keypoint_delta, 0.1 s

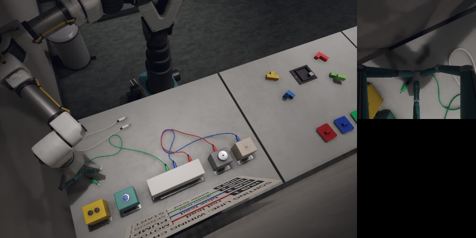R -318 910 192, 0 100 0, 51 0 86, 21, tips 0 -17 168, 14 8 167, -15 8 168. Base. Camera 910, 4 90 43, 100 -5 0

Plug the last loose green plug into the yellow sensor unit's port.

R501501491505499500491500497t500499500i500501500m500500500 B500500500
